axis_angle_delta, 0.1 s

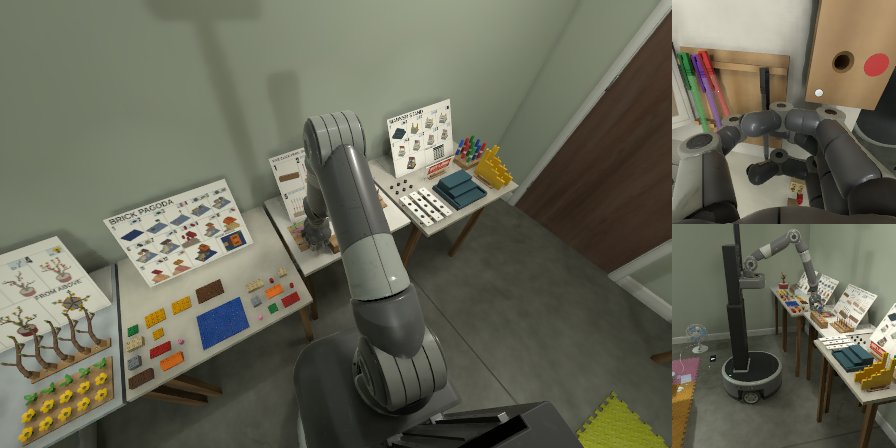R 620 0 809, 17 3 -98, -96 -20 -17, 4, tips 0 -40 170, 30 -25 119, 0 -12 158, -30 -25 119. Base. Head -20 52. Camera 11 131 1716, 58 -21 -79, -34 -94 0

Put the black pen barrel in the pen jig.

position: 0.0 0.0 1.7; gripper: 0.0; thumb: 0.0 0.3 -0.1; index: 0.0 0.0 0.0; middle: 0.0 -0.3 -0.2; ring: 0.0 0.0 0.1
